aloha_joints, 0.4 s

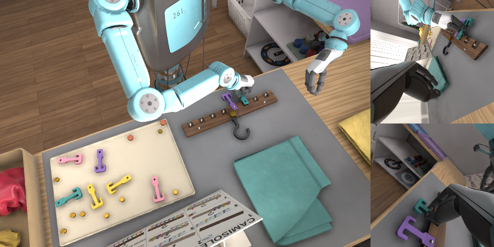R joints 59 29 -88 105 38 -47 24, 409 4 30, 3 3 -100, 49 87 4, 0, tips 17 37 124, 17 56 125, 7 45 63. L joints 65 15 -38 50 86 -74 -106, 634 97 147, 44 -25 -86, 34 94 -10, 10, tips 15 -34 124, 21 -59 125, 4 -59 125. Torso joints 320. Base. Camera 651 -587 880, -34 35 -87, 77 63 -5
[1.129, 0.263, -0.660, 0.866, 1.493, -1.285, -1.857, 0.10, 0.015, -0.034, 0.124, 0.021, -0.059, 0.125, 0.004, -0.059, 0.125, 1.028, 0.510, -1.529, 1.835, 0.666, -0.812, 0.417, 0.00, 0.017, 0.037, 0.124, 0.017, 0.056, 0.125, 0.007, 0.045, 0.063, 0.320, 0.000, 0.000, 0.000]

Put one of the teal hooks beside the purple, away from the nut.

[1.129, 0.263, -0.660, 0.866, 1.493, -1.285, -1.857, 0.11, 0.015, -0.034, 0.124, 0.021, -0.059, 0.125, 0.004, -0.059, 0.125, 1.028, 0.505, -1.535, 1.822, 0.680, -0.803, 0.402, 0.00, 0.020, 0.059, 0.115, 0.020, 0.033, 0.115, 0.007, 0.045, 0.063, 0.320, 0.000, 0.000, 0.000]
